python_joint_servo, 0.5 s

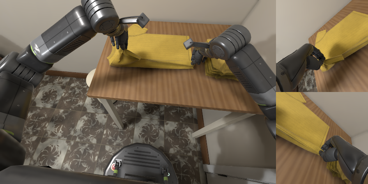R joints 58 38 -43 108 36 -90 45, 558 -193 46, -1 0 -100, 100 0 -1, 0, tips 17 49 120, 16 62 126, 4 54 123, -12 52 122, -27 54 109. L joints 78 33 -58 110 46 -98 60, 542 121 121, -1 0 -100, -100 0 1, 0, tips 11 -49 120, 20 -55 125, 4 -57 126, -12 -50 122, -28 -52 109. Torso joints 191. Base. Camera 140 8 476, 48 7 -87, 12 -99 -2
right.servo_j([1.013, 0.658, -0.751, 1.891, 0.624, -1.579, 0.783])
right.gripper.move(0.000)
right.move_thumb(0.017, 0.049, 0.120)
right.move_index(0.016, 0.062, 0.126)
right.move_middle(0.004, 0.054, 0.123)
right.move_ring(-0.012, 0.052, 0.122)
right.move_little(-0.027, 0.054, 0.109)
left.servo_j([1.369, 0.582, -1.012, 1.919, 0.795, -1.714, 1.040])
left.gripper.move(0.000)
left.move_thumb(0.011, -0.049, 0.120)
left.move_index(0.020, -0.055, 0.125)
left.move_middle(0.004, -0.057, 0.126)
left.move_ring(-0.012, -0.050, 0.122)
left.move_little(-0.028, -0.052, 0.109)
torso.move(0.191)
base.move(0.000, 0.000, 0.000)

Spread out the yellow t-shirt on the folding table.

right.servo_j([1.031, 0.641, -0.752, 1.845, 0.625, -1.564, 0.761])
right.move_thumb(0.020, 0.070, 0.108)
right.move_index(0.020, 0.039, 0.117)
right.move_middle(0.005, 0.048, 0.120)
left.servo_j([1.399, 0.518, -1.017, 1.707, 0.772, -1.620, 0.929])
left.move_thumb(0.019, -0.072, 0.107)
left.move_index(0.020, -0.036, 0.117)
left.move_middle(0.005, -0.046, 0.120)
left.move_ring(-0.012, -0.049, 0.122)
left.move_little(-0.027, -0.051, 0.109)
